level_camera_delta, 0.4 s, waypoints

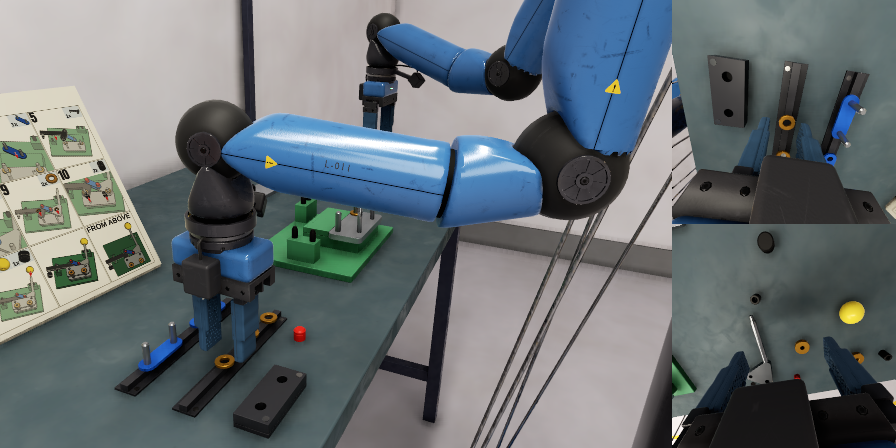R 103 258 1190, 0 100 0, 42 0 91, 94. L -110 338 489, -1 100 0, -91 -1 42, 35. Base. Camera 379, 1 37 93, 100 -3 0

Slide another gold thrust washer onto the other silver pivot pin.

R500500500 L495523501500500500500 B500500500
